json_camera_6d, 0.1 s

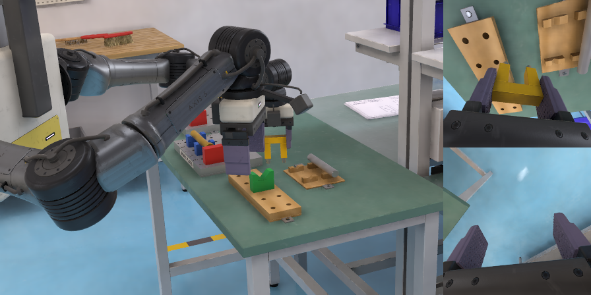R 39 13 1120, 7 94 34, -27 34 -90, 94. L 135 -13 1734, 7 94 34, 100 -5 -8, 56. Base. Camera 699, -7 -94 -34
{"right": {"position": [0.039, 0.013, 1.120], "rotation": [0.961, 0.028, -0.275, -0.268, 0.344, -0.900], "gripper": 0.094}, "left": {"position": [0.135, -0.013, 1.734], "rotation": [0.060, -0.347, 0.936, 0.996, -0.047, -0.082], "gripper": 0.056}, "base": [0.000, 0.000, 0.000]}

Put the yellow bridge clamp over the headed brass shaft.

{"right": {"position": [0.039, 0.013, 1.120], "rotation": [0.961, 0.029, -0.275, -0.268, 0.344, -0.900], "gripper": 0.094}, "left": {"position": [0.107, -0.054, 1.752], "rotation": [-0.009, -0.343, 0.939, 0.997, -0.071, -0.016], "gripper": 0.044}, "base": [0.000, 0.000, 0.000]}
